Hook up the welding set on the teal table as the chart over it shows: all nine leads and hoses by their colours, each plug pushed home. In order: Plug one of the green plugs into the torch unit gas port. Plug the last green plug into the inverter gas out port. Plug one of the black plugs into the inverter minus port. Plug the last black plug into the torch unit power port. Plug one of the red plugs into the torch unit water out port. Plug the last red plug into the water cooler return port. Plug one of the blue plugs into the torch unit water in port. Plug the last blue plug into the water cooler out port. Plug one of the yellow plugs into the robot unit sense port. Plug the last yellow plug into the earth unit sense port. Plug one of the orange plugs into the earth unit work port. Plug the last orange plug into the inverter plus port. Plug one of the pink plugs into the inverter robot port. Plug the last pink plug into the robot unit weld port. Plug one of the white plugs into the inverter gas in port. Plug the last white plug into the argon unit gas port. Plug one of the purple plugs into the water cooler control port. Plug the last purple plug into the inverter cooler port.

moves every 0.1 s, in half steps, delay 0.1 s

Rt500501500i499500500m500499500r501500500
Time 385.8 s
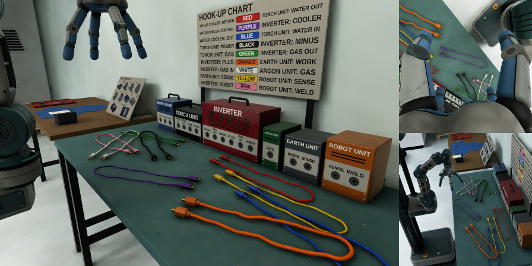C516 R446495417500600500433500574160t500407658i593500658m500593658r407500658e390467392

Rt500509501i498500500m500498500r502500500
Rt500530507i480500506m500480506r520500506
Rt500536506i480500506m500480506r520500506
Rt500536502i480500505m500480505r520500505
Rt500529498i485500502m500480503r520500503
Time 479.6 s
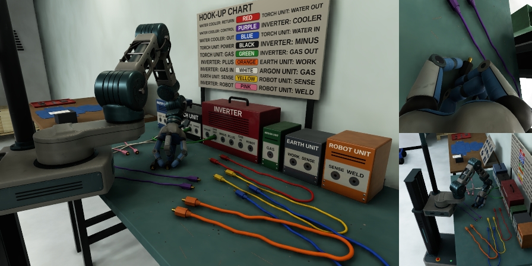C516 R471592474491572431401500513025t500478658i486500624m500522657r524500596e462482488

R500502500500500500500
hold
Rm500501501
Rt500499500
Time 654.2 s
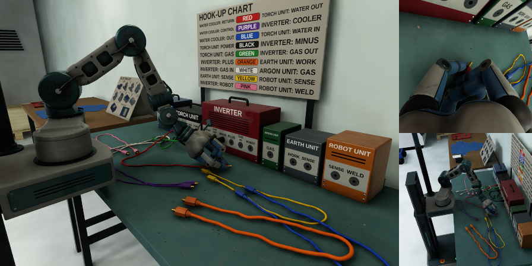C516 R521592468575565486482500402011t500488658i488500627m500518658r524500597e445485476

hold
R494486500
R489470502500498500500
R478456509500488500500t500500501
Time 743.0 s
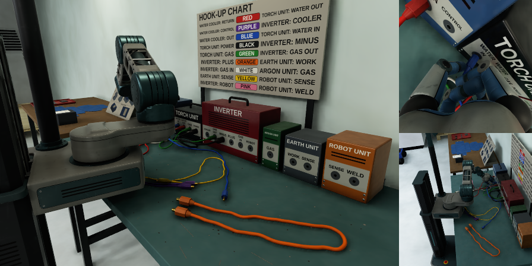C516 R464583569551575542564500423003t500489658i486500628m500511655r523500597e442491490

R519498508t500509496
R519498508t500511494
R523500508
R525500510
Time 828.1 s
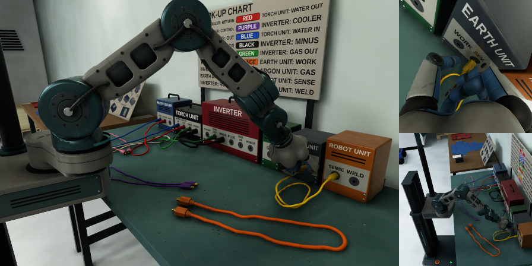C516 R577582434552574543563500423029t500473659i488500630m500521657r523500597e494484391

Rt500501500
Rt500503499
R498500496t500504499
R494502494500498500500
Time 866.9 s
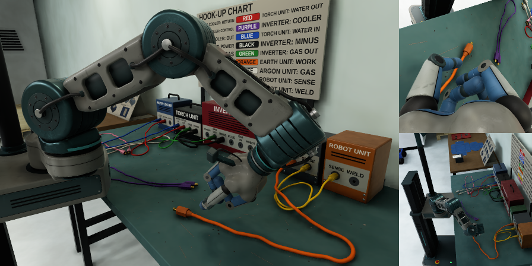C516 R506580387441572537554500584026t500477658i488500629m500522657r523500597e495494359

hold
hold
hold
R482506509500498500500
R465514520
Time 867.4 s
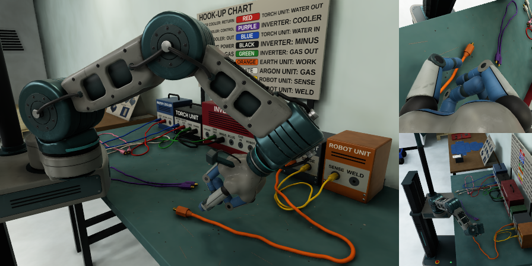C516 R506580387441572537553500585026t500477658i488500629m500522657r523500597e495495359

R453518524498498499500
R453522526498496499500
R457526524500494500500
R465528520500494500500
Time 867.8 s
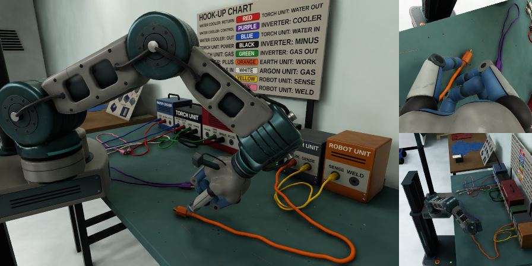C516 R498584392441572535551500586026t500477658i488500629m500522657r523500597e488495361

R474528514
R481528511500498500500
R488524507
R496520502
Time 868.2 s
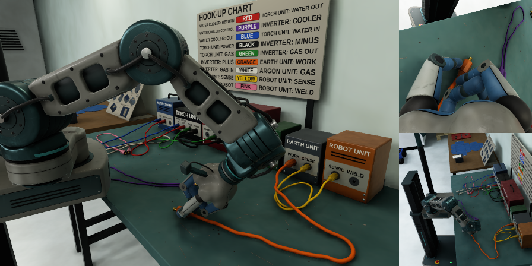C516 R492590395439572533548500588026t500477658i488500629m500522657r523500597e485497363

R500510500
hold
hold
Rt500507500m500493499
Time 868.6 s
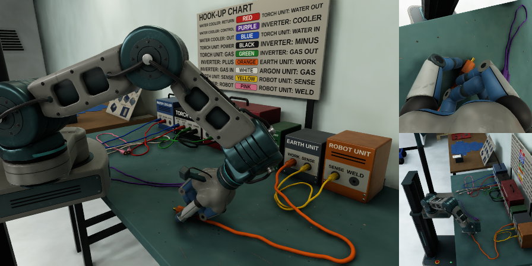C516 R491592395439572533548500588026t500477658i488500629m500522657r523500597e484499363

hold
Rm500492499
Rt500505499m500491497
Rt500507497
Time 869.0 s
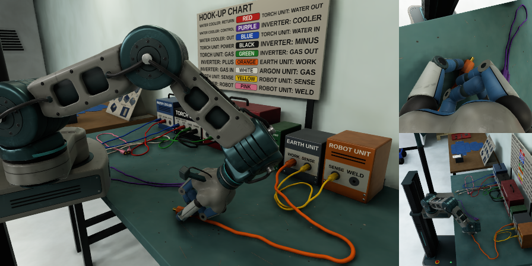C516 R491592395439572533548500588019t500482658i488500630m500520658r523500597e484499363

Rt500509496
Rt500510495
Rt500511494
Rt500512493m500491496
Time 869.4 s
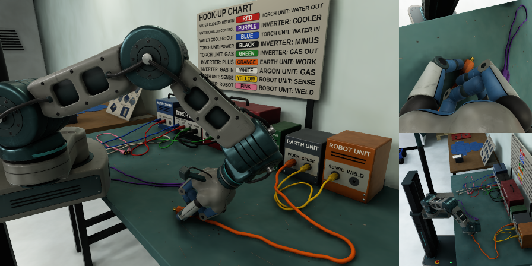C516 R491592395439572533548500588017t500483658i488500630m500519658r523500597e484499363

Rt500513493
hold
hold
Rt500498502
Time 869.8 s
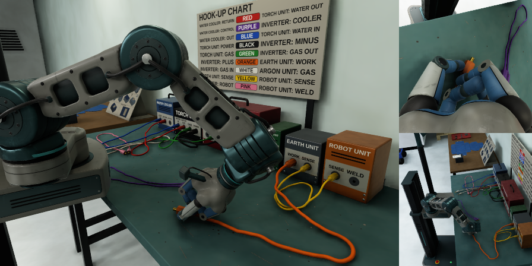C516 R491592395439572533548500588017t500485656i488500630m500521659r523500597e484499363

R499492502t500496502
R499474502t500496503
R503456509498506499500t500500501
R512444522498518499500t500506498
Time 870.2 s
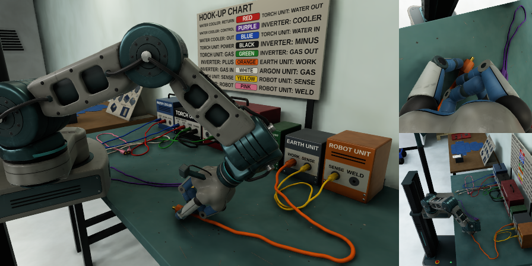C516 R491589395440572534549500587019t500479660i488500630m500516657r523500597e483495363

R522444539498530499500t500512494
R531448555498540499500
R540456570499546497500t500505497
R546464579499548497500t500506496e492470519
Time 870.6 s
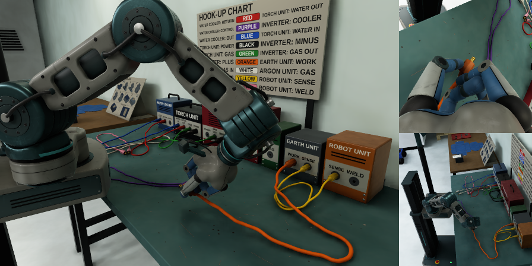C516 R496579403448574543564501577018t500482658i488500630m500519658r523500597e482487364

R548470586498550499500t500507496e489478524
R548476590498552499500t500509495
R545480591499550497500t500510496
R541484586498548496500t500511496
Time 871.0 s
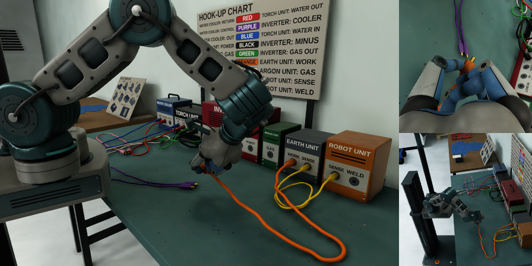C516 R507572423469576558589501546017t500483657i488500630m500520658r523500597e479479371

R536488580497542498500
R531490576498536499500
R525492577499528497500
R519492576499522497500
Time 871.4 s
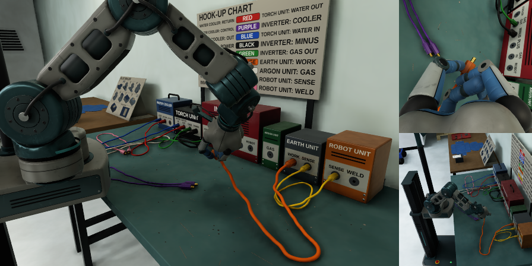C516 R514570438485577562598501522017t500486657i488500630m500522659r523500597e477475377

R508492573501522498500
R502494569501532498500
R496496570501542498500
R491496574501548498500e453480541
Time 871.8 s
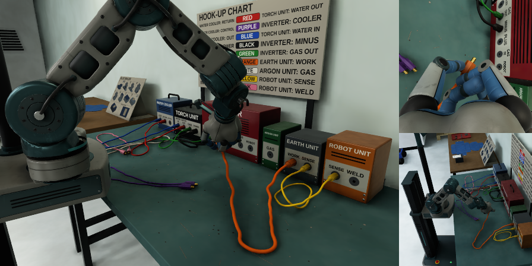C516 R517568453497577564600500504017t500486657i488500630m500522659r523500597e474472386

R488500581500550500500
R488504586500554500500
R490512590499558497500
R493520589499558497500
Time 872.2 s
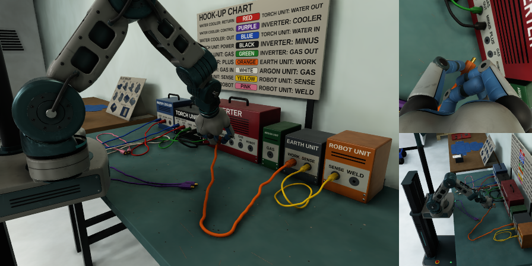C516 R515568470519577561595501469017t500486657i488500630m500522659r523500597e466468396

R499524584499556497500
R508530573499552497500
R515536563501548496500
R519538551501542496500
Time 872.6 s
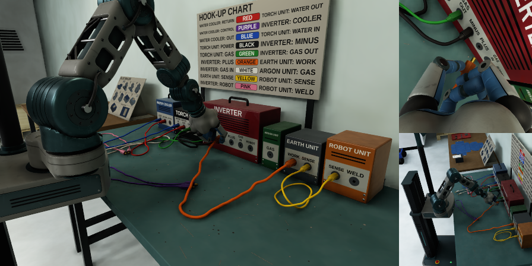C516 R516574486542577549576500435017t500486657i488500630m500522659r523500597e461470415

R519534537499532497500
R518528524499520497500
R514518512501510498500
R507508504
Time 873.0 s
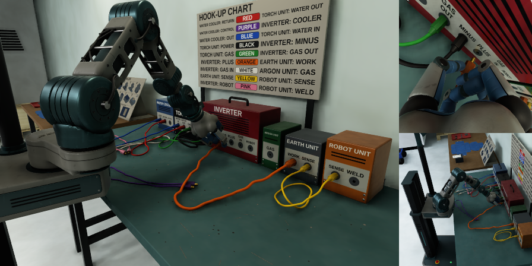C516 R520580494553576538559500419017t500486657i488500630m500522659r523500597e462477429

R502502501500502500500
hold
hold
R507496504495504504500
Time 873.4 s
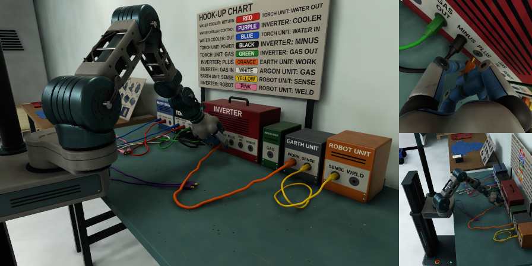C516 R521581495554576537557500418017t500486657i488500630m500523659r523500597e462478430

R513494509491508510500
R514494512492508512500
R512496508494506508500
hold
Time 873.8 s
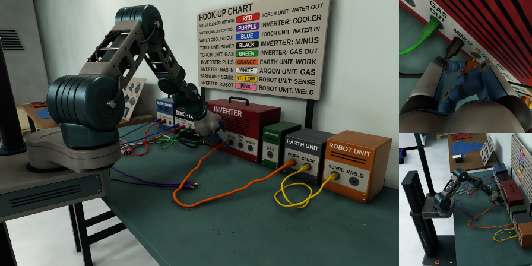C516 R523581496551580532554499416017t500486657i488500630m500523659r523500597e464478432

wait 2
R500500500
hold
R502500501
R503500502
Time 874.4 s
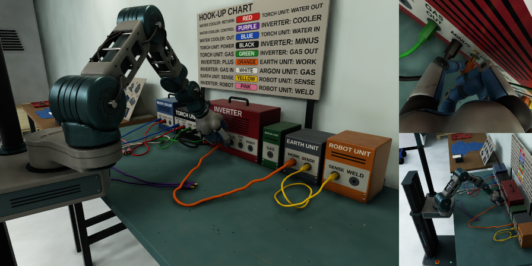C516 R524581497550581530553499415017t500486657i488500630m500523659r523500597e465478433

R505502503
R507502507
R506500506
hold
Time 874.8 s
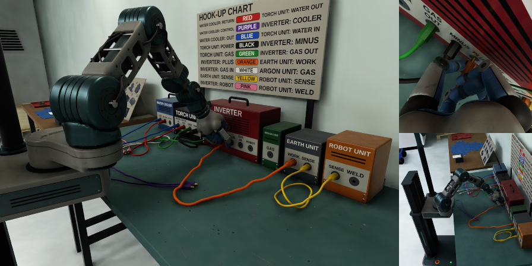C516 R525581498550581530553499415017t500486657i488500630m500523659r523500597e466479434

R502498501500500500500
hold
hold
R503498502
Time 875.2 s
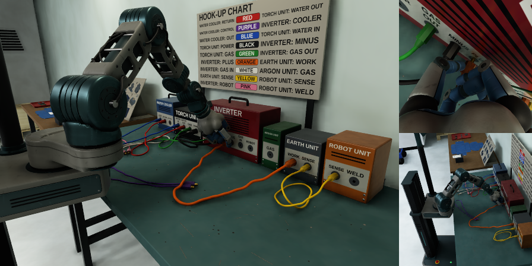C516 R525581498550581530553499415017t500487657i488500630m500523659r523500597e466479434

R506498506
R507498507
R507498507
R510498507
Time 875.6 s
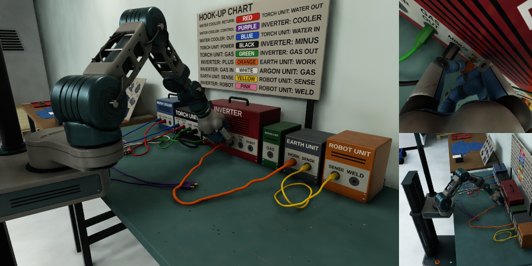C516 R525581498550582530553499415017t500487657i488500630m500523659r523500597e466479434

R508498506
hold
hold
hold
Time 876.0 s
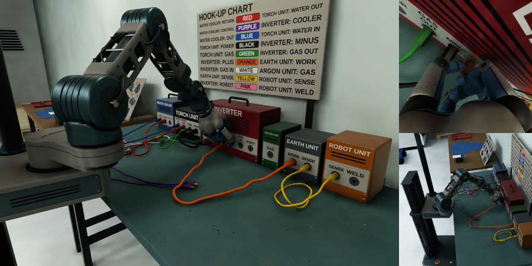C516 R526581499550582530553498415017t500487656i488500630m500523659r523500597e467479434

Rt500491499m500501498
Rt500493498m500504499
Rt500493498m500505499
Rt500496501m500501498
Rt500499502m500497498
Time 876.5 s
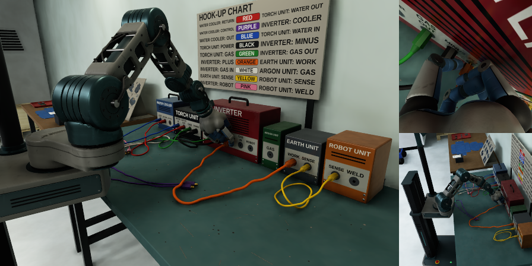C516 R527580499550581530553499415027t500480654i488500630m500527659r523500597e467480434

Rt500500503m500495499
R500502500t500503503m500496500
Rm500495500
Rm500495500
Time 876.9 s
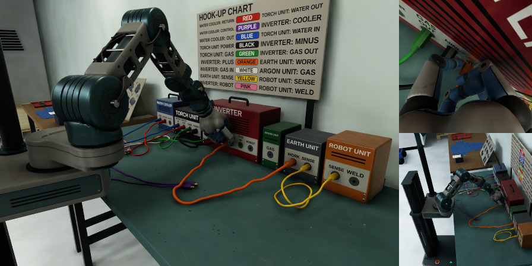C516 R527580499550581530553499415026t500480658i488500630m500525658r523500597e467480434

Rt500500499m500495500
Rm500494499
Rt500499498m500493498
Rt500499499m500492497
R496498499500498500500m500492496
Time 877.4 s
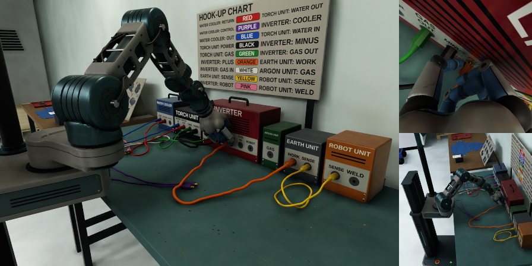C516 R527581499550581530553499415023t500481657i488500630m500523659r523500597e467480434

R489496495503494499500m500495497
R483496489505488496500m500497497e487496472
R481502485506482494500m500499498
R486508485507484493500m500500498
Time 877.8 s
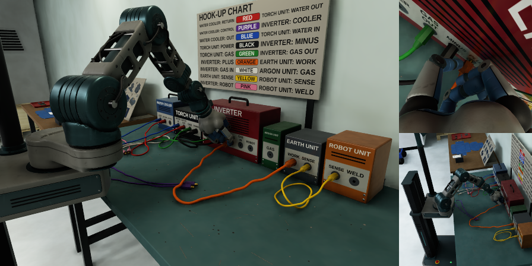C516 R525580497550580534558499418021t500480657i488500630m500521657r523500597e465479430

R490514491508488491500m500502500
R492512494508494491500m500503501
Rm500501502
Rm500498501
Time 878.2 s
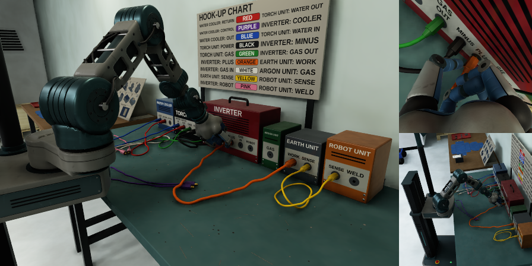C516 R523582496551575542564500423024t500480657i488500630m500523657r523500597e464479428

Rm500499501
Rm500498500
Rt500506501m500501500
Rm500492498
Rm500490497
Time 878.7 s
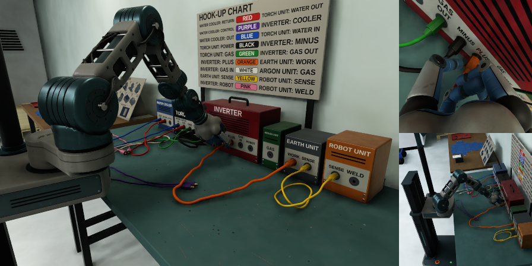C516 R523582496551575542563500423022t500481657i488500630m500522658r523500597e464479428

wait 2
Rt500502499
Rt500504498
hold
Rt500504498
hold
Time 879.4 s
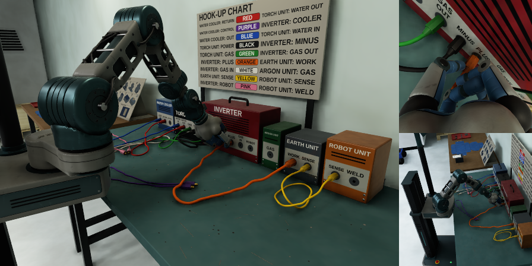C516 R523582495551575542563500423011t500488657i488500630m500518657r523500597e464479428

hold
Rt500493498m500505499
hold
Rt500493498m500505499
Rt500494501m500506500
Rt500497502m500504501
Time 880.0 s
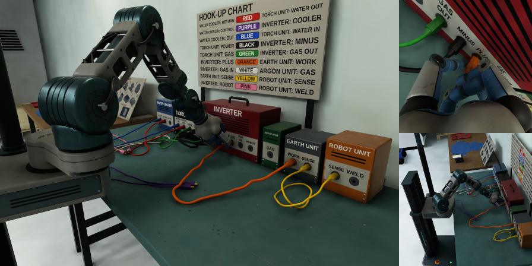C516 R523582496551575542563500423023t500481655i488500630m500523656r523500597e464479428

Rt500499502m500502502
Rm500498501
Rt500500501m500496500
hold
Rm500496499
Rm500494499
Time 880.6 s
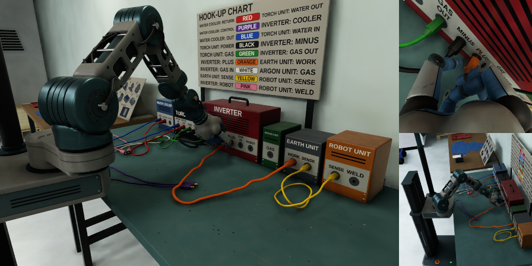C516 R523582496551575542563500423027t500478657i488500630m500524658r523500597e464479428

R500500500m500493499
Rm500493499
hold
Rm500496498
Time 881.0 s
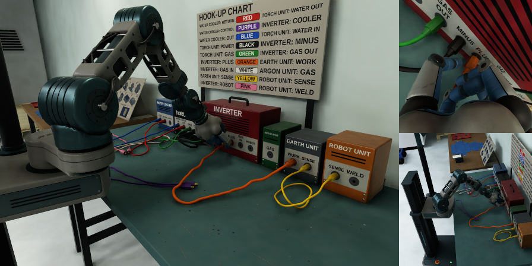C516 R523582496552575542563500423024t500478657i488500630m500520658r523500597e464479428

R499496502m500499498
R498492499498498503500m500503499
R497492498m500505499
R496500495500500500500m500506500
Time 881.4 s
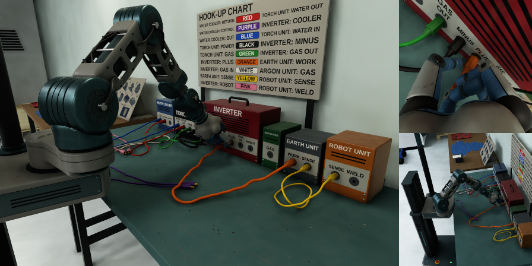C516 R523581496551575542564500423024t500478657i488500630m500521657r523500597e464479428

R496506495502500497500m500503500
R498506496m500499501
hold
hold
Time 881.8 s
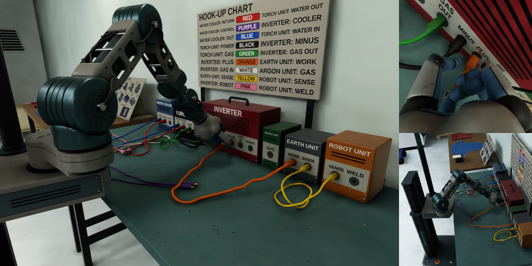C516 R522581495551574543564500423028t500478657i488500630m500525657r523500597e464479427

R500500500m500498500
Rt500508500m500495500
Rm500490496
Rm500489496
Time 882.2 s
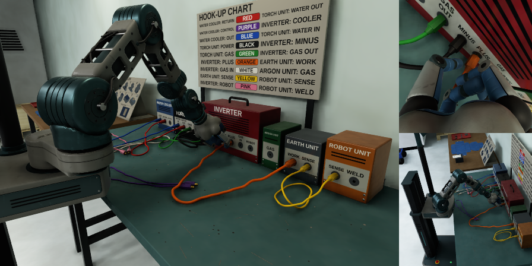C516 R522582495551574543564500423020t500482658i488500630m500520657r523500597e464479427

Rm500489495
Rt500501500m500489495
Rm500489494
Rm500488493
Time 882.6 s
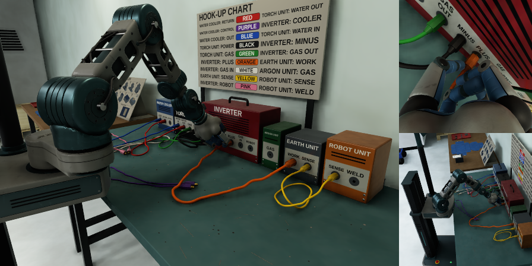C516 R522582495551574543564500423007t500486658i488500630m500512654r523500597e464479427

Rm500489493
Rt500503499m500490494
Rt500504498
Rt500506498
Rt500507497
Rt500507497
hold
R502500501
R510500500
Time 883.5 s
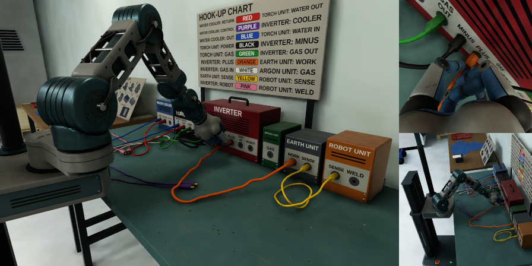C516 R522581494551574543564500423001t500486658i488500630m500506651r523500597e464479427

R514500500
R516498501
R517498504t500501499
R519498508501502498500
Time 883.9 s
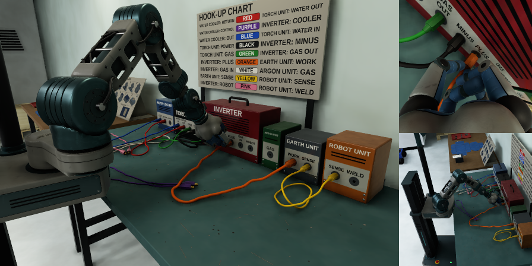C516 R523581494551575543564500423001t500486658i488500630m500506650r523500597e465479427

R519500508
R520498509t500504498
R524498511t500506498
R527498513t500508498
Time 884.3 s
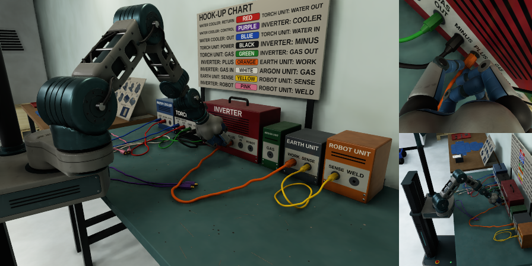C516 R524581494550575542564500423001t500484658i488500630m500504649r523500597e465479427

R529498515
Rt500502499
Rt500502499
hold
hold
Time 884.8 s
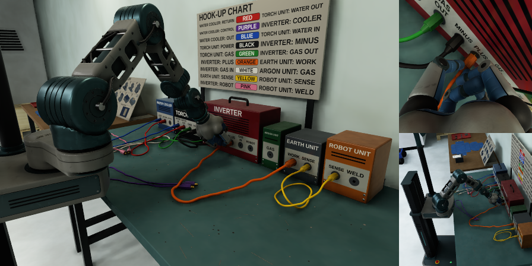C516 R524581494550576542565500424001t500484658i488500630m500504649r523500597e465479427

R530498513503504495500
R530496513506506494500
hold
R533494512
hold
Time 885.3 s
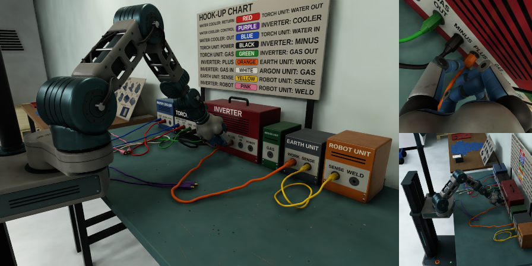C516 R524581494550575543564500423001t500484658i488500630m500504649r523500597e465479427

R531496511503504495500
hold
hold
R528498512
R528496512503506495500
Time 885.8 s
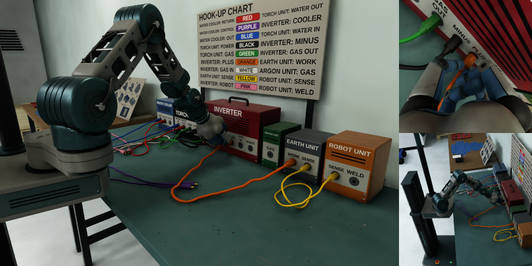C516 R524581495551575543564500423001t500484658i488500630m500504649r523500597e465479427

R531496511
hold
hold
R517500507
